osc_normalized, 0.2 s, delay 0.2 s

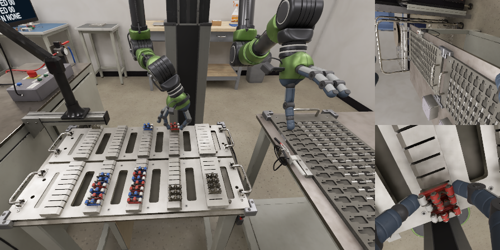R 390 -77 56, -1 -12 -99, -25 -96 12, 59, tips 0 -28 145, 12 24 150, -12 74 147. L 671 221 303, 88 0 -47, -47 0 -88, 126, tips 0 75 145, 12 -74 147, -12 -74 147. Base. Camera 987 -71 512, -79 6 -61, 6 100 2

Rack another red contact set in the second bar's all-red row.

[-0.001, -0.002, -0.035, -0.029, -0.004, 0.000, 0.12, 0.000, 0.000, 0.000, 0.000, 0.000, 0.000, 0.000, 0.000, 0.000, 0.000, 0.000, 0.000, 0.000, 0.000, 0.000, -1.00, 0.000, 0.000, 0.000, 0.000, 0.000, 0.000, 0.000, 0.000, 0.000, 0.000, 0.000, 0.000]
